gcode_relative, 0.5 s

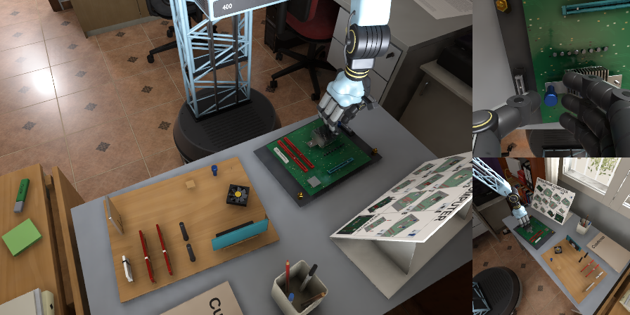R 662 90 824, 0 0 -100, -7 -100 0, 25, tips 0 -25 176, 30 22 178, 0 23 178, -30 23 178. Camera 1146 -508 1552, -55 27 -79, 45 89 -1

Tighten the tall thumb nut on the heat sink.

G91 G1 X-0.4 Y-0.7 Z0.0 A0.3 B0.2 C53.4 S25.1
